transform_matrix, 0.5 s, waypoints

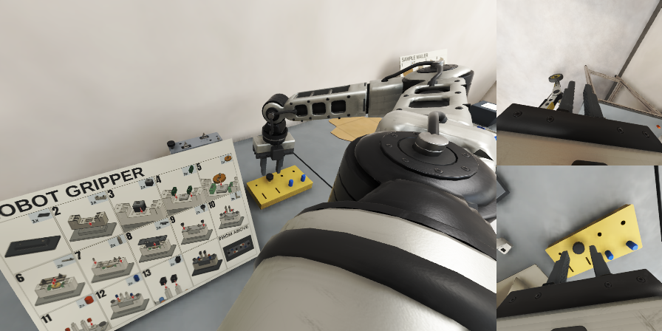R 296 -491 74, 0 0 -100, -68 -73 0, 38. L 379 500 233, -1 0 -100, 92 -40 -1, 18. Base. Head -55 41. Camera 88 -69 503, 43 -61 -66, -82 -57 0
right matrix: 0.732 -0.681 -0.003 0.296 -0.681 -0.732 -0.001 -0.491 -0.002 0.003 -1.000 0.074; gripper: 0.038
left matrix: 0.398 0.917 -0.006 0.379 0.918 -0.398 0.000 0.500 -0.002 -0.005 -1.000 0.233; gripper: 0.018
base: 0.000 0.000 0.000
head: -0.959 0.721

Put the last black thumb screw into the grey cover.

right matrix: 0.733 -0.680 -0.005 0.297 -0.680 -0.733 0.000 -0.491 -0.003 0.003 -1.000 0.049
left matrix: 0.398 0.917 -0.006 0.379 0.917 -0.398 0.000 0.500 -0.002 -0.005 -1.000 0.233
base: 0.000 0.000 -0.001
